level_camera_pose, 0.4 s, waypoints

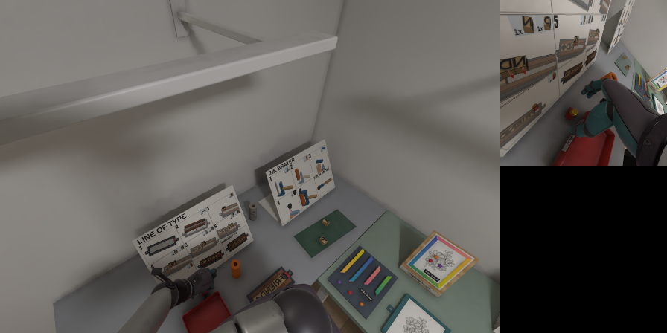R -179 901 298, 0 100 0, 63 0 78, 73, tips 15 4 125, 24 92 126, 6 92 125, -10 40 66, -21 39 60. Base. Camera 971, 0 68 73, 100 0 0
R455725324500600500563500578073t500500500i500500500m500500500r500500500l500500500 B500500500

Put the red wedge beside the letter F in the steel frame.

R455732325500600500563500578044t500511499i500488500m500485500
